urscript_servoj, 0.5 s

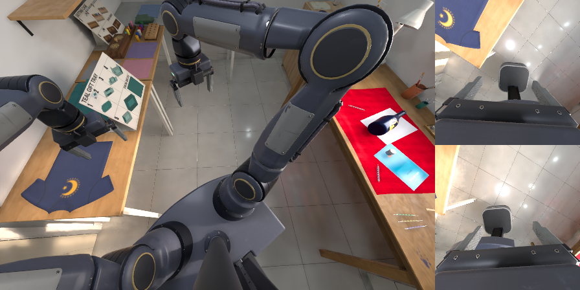R joints -10 8 7 94 -20 85 20, 396 -202 426, 0 0 -100, 0 -100 0, 110. L joints -20 18 1 96 -20 74 28, 424 137 367, 0 0 -100, 0 -100 0, 110. Torso joints 590. Base. Head -35 62. Camera 24 -35 804, 38 -27 -88, -57 -82 0
servoj([-0.1726, 0.1312, 0.1239, 1.6442, -0.3515, 1.4804, 0.3485]) # right
rq_move(0) # right
servoj([-0.3482, 0.3139, 0.0251, 1.6783, -0.3459, 1.2977, 0.4917]) # left
rq_move(0) # left
set_torso([0.590])
set_base([0.000, 0.000, 0.0000])
set_head([-0.6108, 1.0813])

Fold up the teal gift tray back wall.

servoj([-0.1717, 0.1318, 0.1234, 1.6433, -0.3510, 1.4804, 0.3470]) # right
servoj([-0.3487, 0.3155, 0.0251, 1.6768, -0.3461, 1.2986, 0.4923]) # left
set_base([0.067, -0.098, 0.1620])
set_head([-0.6082, 1.0801])
